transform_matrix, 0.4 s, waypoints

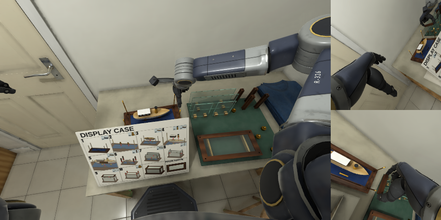R 502 -129 1022, -18 -8 -98, 98 -8 -18, 45, tips 14 4 125, 15 85 125, 6 45 65, -10 42 57, -22 41 52. L 382 407 1232, 18 -11 -98, -85 49 -21, 96, tips 15 12 123, 21 -106 124, 4 -106 125, -13 -107 122, -28 -104 102. Base. Head -9 56. Camera 103 -9 1548, 54 -8 -83, -15 -99 0
right matrix: 0.063 0.981 -0.183 0.502 0.994 -0.078 -0.078 -0.129 -0.090 -0.177 -0.980 1.022; gripper: 0.045; thumb: 0.014 0.004 0.125; index: 0.015 0.085 0.125; middle: 0.006 0.045 0.065; ring: -0.010 0.042 0.057; little: -0.022 0.041 0.052
left matrix: -0.503 -0.845 0.181 0.382 -0.865 0.491 -0.107 0.407 0.001 -0.210 -0.978 1.232; gripper: 0.096; thumb: 0.015 0.012 0.123; index: 0.021 -0.106 0.124; middle: 0.004 -0.106 0.125; ring: -0.013 -0.107 0.122; little: -0.028 -0.104 0.102
base: 0.000 0.000 0.000
head: -0.149 0.986

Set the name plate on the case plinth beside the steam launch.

right matrix: 0.484 0.869 -0.105 0.500 0.873 -0.487 -0.012 -0.090 -0.062 -0.086 -0.994 0.995; gripper: 0.030; thumb: 0.015 0.012 0.125; index: 0.016 0.076 0.125; ring: -0.011 0.042 0.057; little: -0.021 0.041 0.052
left matrix: -0.503 -0.845 0.181 0.382 -0.865 0.491 -0.107 0.407 0.001 -0.210 -0.978 1.231
